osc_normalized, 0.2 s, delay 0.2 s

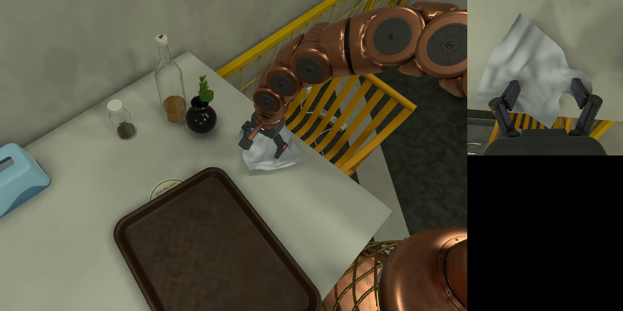R 603 54 12, 0 0 -100, 98 18 0, 90. Camera 349 450 718, 35 -38 -86, -70 -71 4

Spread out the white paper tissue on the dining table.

[0.000, -0.001, -0.020, 0.000, 0.000, 0.000, -0.88]
